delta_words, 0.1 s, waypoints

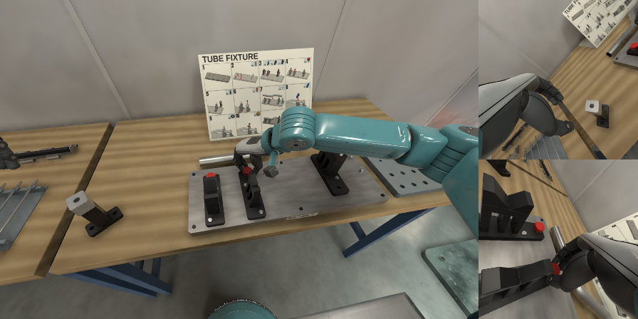R 25 421 337, 1 100 0, -77 1 64, 21, tips 15 29 124, 21 66 125, 4 63 124. L -409 239 175, 0 100 0, 0 0 -100, 47, tips 15 -16 125, 24 -77 126, 6 -78 125. Base. Camera 1337, 0 75 67, 100 0 0

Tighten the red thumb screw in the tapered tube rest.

R left 1 down 1 cw 11 close 15t501506499i500496499m500498499 L right 0 tipaway 0 close 1t500501500i500500500m500500500 B500500500
